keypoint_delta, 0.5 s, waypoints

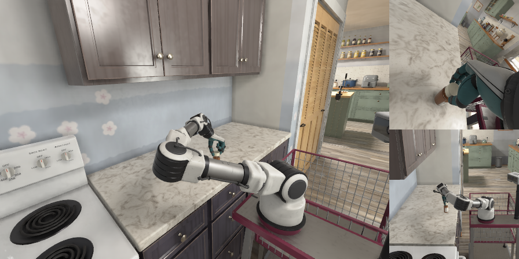R 105 432 916, 0 100 1, 90 0 44, 29, tips 11 24 124, 25 68 125, 8 69 125, -10 43 56. Camera 531, -1 30 95, 100 4 0

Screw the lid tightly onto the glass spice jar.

R500514500511501523489501474t509542482i496480493m498478491r500500500
